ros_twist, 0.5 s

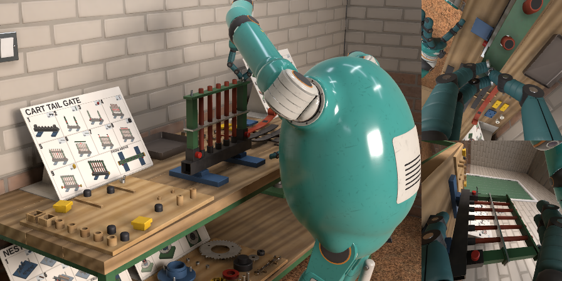R 287 -174 961, 23 95 21, -23 -16 96, 126, tips 0 -75 146, 12 74 147, -12 74 147. L 444 -173 1154, 1 0 -100, 88 48 1, 0, tips 0 4 142, 12 -12 146, -12 -7 145. Base. Camera -721 1568 1523, 58 -77 -28, -80 -60 -1

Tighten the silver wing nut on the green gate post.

right_twist: {linear: {x: 0.000, y: 0.000, z: 0.000}, angular: {x: 0.00, y: 0.00, z: 0.00}}
right_gripper: {position: 0.126}
right_thumb: {thumb_x: 0.000, thumb_y: 0.000, thumb_z: 0.000}
right_index: {index_x: 0.000, index_y: 0.000, index_z: 0.000}
right_middle: {middle_x: 0.000, middle_y: 0.000, middle_z: 0.000}
left_twist: {linear: {x: -0.003, y: -0.004, z: -0.001}, angular: {x: 0.01, y: 0.00, z: -0.87}}
left_gripper: {position: 0.000}
left_thumb: {thumb_x: 0.000, thumb_y: 0.000, thumb_z: 0.000}
left_index: {index_x: 0.000, index_y: 0.000, index_z: 0.000}
left_middle: {middle_x: 0.000, middle_y: 0.000, middle_z: 0.000}
cmd_vel: {linear: {x: 0.000, y: 0.000}, angular: {z: 0.000}}
